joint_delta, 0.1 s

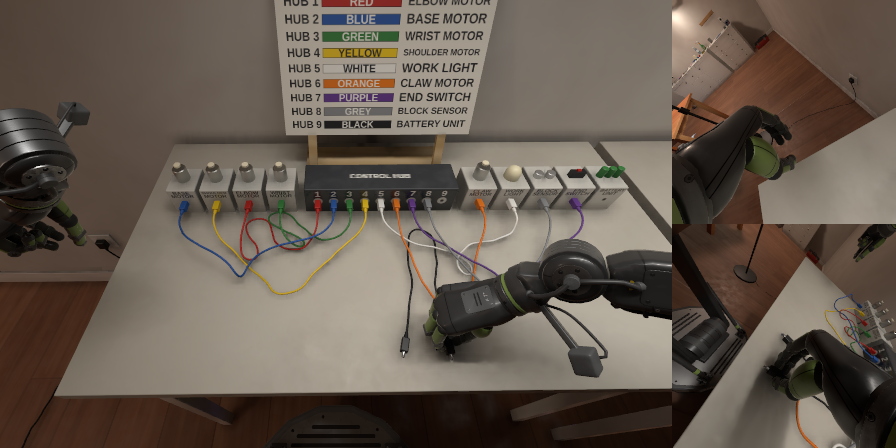R joints 91 72 -123 130 -81 37 132, 269 -186 15, -4 0 -100, -1 100 0, 10, tips 15 31 125, 24 57 125, 6 54 126, -10 40 66, -22 39 60. L joints 114 73 -119 121 -114 107 -45, 383 427 144, 4 0 -100, 0 -100 0, 23, tips 15 -28 124, 24 -66 125, 6 -66 125, -10 -40 66, -21 -39 60. Torso joints 389. Base. Head 0 52. Camera 96 1 551, 62 0 -79, 0 -100 0

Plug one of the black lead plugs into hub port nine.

R498499500497501499497490t503528489i498486495m499491494r500500497l501500497 L500500500500500500500501t500500500i500500500m500500500r500500500l500500500 B500500500
